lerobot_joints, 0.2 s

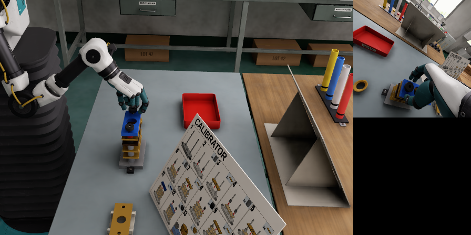R joints 11 12 121 2 -95 19, 455 -301 972, 1 1 -100, 96 -28 1, 42, tips 15 18 124, 23 75 125, 6 75 125, -9 40 66, -21 39 60. Torso joints 400. Base. Camera 498 -1347 1683, 8 81 -58, 100 -8 3
{"j1.pos": 11.1, "j2.pos": 12.3, "j3.pos": 120.9, "j4.pos": 1.5, "j5.pos": -95.3, "j6.pos": 19.1, "grip.pos": 44, "thumb_x.pos": 14.8, "thumb_y.pos": 18.4, "thumb_z.pos": 123.9, "index_x.pos": 23.5, "index_y.pos": 75.1, "index_z.pos": 125.0, "middle_x.pos": 6.3, "middle_y.pos": 75.3, "middle_z.pos": 125.3, "ring_x.pos": -9.5, "ring_y.pos": 40.3, "ring_z.pos": 65.8, "little_x.pos": -21.0, "little_y.pos": 39.2, "little_z.pos": 59.8, "t1.pos": 400.3, "forward.pos": 0.0, "left.pos": 0.0, "turn_left.pos": 0.0}

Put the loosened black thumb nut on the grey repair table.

{"j1.pos": 14.4, "j2.pos": 3.0, "j3.pos": 116.2, "j4.pos": -17.5, "j5.pos": -98.2, "j6.pos": 27.8, "grip.pos": 43, "thumb_x.pos": 14.8, "thumb_y.pos": 18.5, "thumb_z.pos": 123.9, "index_x.pos": 23.5, "index_y.pos": 75.1, "index_z.pos": 125.0, "middle_x.pos": 6.3, "middle_y.pos": 75.2, "middle_z.pos": 125.3, "ring_x.pos": -9.5, "ring_y.pos": 40.4, "ring_z.pos": 65.5, "little_x.pos": -20.8, "little_y.pos": 39.2, "little_z.pos": 59.8, "t1.pos": 400.3, "forward.pos": 0.0, "left.pos": 0.0, "turn_left.pos": 0.0}
